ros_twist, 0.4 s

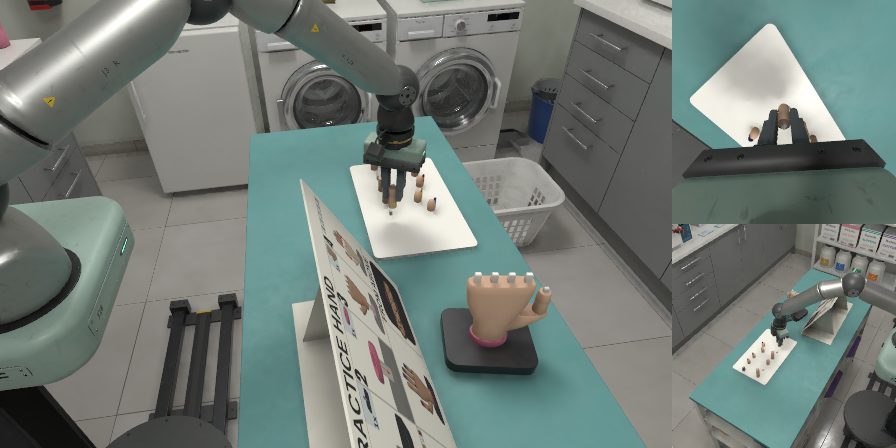R 626 261 79, 0 0 -100, -86 51 0, 16. Base. Camera 448 -473 623, 6 77 -64, 99 -12 -5

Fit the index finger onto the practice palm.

twist: {linear: {x: 0.057, y: -0.166, z: 0.136}, angular: {x: 0.00, y: 0.01, z: 1.27}}
gripper: {position: 0.000}
cmd_vel: {linear: {x: 0.000, y: 0.000}, angular: {z: 0.000}}
